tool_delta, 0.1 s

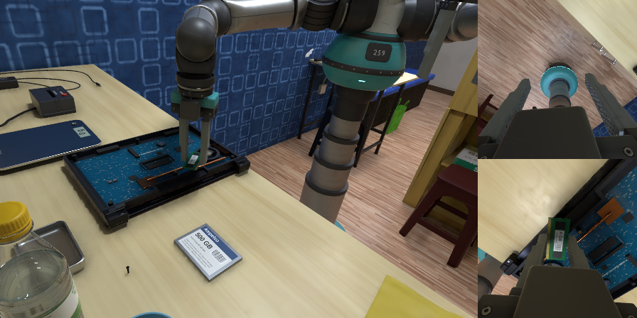R -61 322 524, 0 100 0, -99 0 16, 29. L 353 95 472, 0 100 0, -100 0 5, 80. Camera 398, 5 52 85, 100 -10 0

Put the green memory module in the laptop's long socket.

R496509500499500466471 L500500500
